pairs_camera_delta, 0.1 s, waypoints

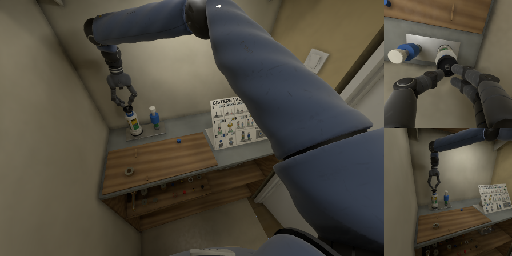R -374 -145 822, -9 69 72, -93 20 -31, 12, tips 0 -19 177, 15 16 178, -15 16 178. Camera 1542, 0 -71 -70

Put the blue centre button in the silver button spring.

position x=+0 y=+0 z=+1 grip=-1 thumb thumb_x=+0 thumb_y=+0 thumb_z=+0 index index_x=+0 index_y=+0 index_z=+0 middle middle_x=+0 middle_y=+0 middle_z=+0
